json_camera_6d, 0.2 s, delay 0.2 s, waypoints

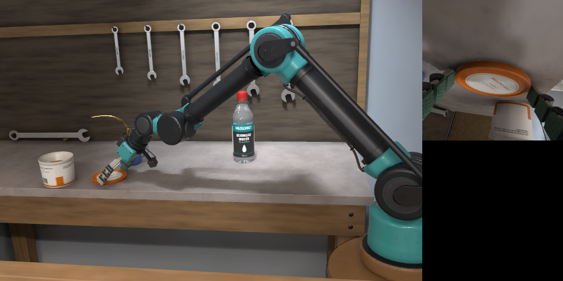R -327 116 1589, -56 66 50, -42 29 -86, 112. Camera 577, -5 -95 -30
{"arm": {"position": [-0.327, 0.116, 1.589], "rotation": [0.711, 0.694, -0.116, -0.423, 0.289, -0.859], "gripper": 0.112}}

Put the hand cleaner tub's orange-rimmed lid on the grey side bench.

{"arm": {"position": [-0.326, 0.116, 1.589], "rotation": [0.710, 0.695, -0.115, -0.423, 0.289, -0.859], "gripper": 0.116}}
